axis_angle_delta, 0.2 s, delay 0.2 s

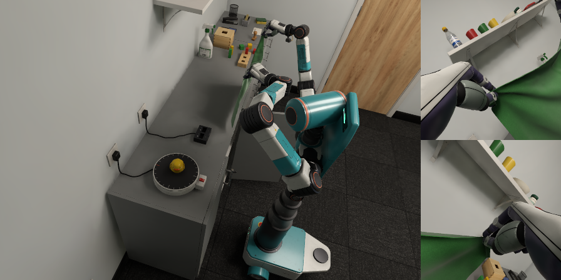R 388 -704 1288, 62 -18 -77, 74 -21 64, 0, tips 16 42 123, 23 52 120, 6 49 123, -8 29 64, -17 31 56. L 389 -284 1269, 56 -38 -74, -61 41 -68, 0, tips 18 -52 121, 22 -62 123, 5 -43 121, -12 -48 119, -28 -50 106. Camera 303 941 2086, 13 -66 -74, -95 -28 9

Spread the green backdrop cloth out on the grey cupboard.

right position: -0.3 -0.6 -3.3; rotation: 0.08 -0.30 -0.95 1.2; thumb: 0.7 4.4 -3.2; index: -0.5 -2.0 -1.0; middle: -0.3 -2.2 -1.6; ring: 0.0 0.0 -0.1; little: 0.0 0.0 0.1
left position: 0.1 -0.2 -3.7; rotation: -0.55 -0.41 -0.73 0.7; thumb: 0.4 -3.6 -2.8; index: -0.3 3.0 -1.3; middle: 0.0 0.7 -0.5; ring: 0.0 0.0 0.0; little: 0.0 0.0 0.0
